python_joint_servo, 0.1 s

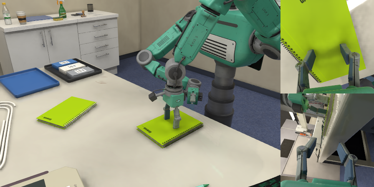R joints 56 11 61 118 -51 66 11, 295 135 -1, 58 81 -1, 0 -1 -100, 51. L joints 134 4 11 111 -27 -25 29, 466 239 24, 1 0 -100, 0 -100 0, 59. Torso joints 230. Base. Camera 895 938 546, -35 -83 -44, -92 39 -1
right.servo_j([0.978, 0.200, 1.063, 2.061, -0.898, 1.155, 0.197])
right.gripper.move(0.051)
left.servo_j([2.343, 0.075, 0.197, 1.945, -0.466, -0.440, 0.515])
left.gripper.move(0.059)
torso.move(0.230)
base.move(0.000, 0.000, 0.000)

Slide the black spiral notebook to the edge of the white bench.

right.servo_j([0.978, 0.200, 1.063, 2.061, -0.896, 1.155, 0.196])
left.servo_j([2.404, 0.010, 0.192, 2.124, -0.449, -0.315, 0.569])
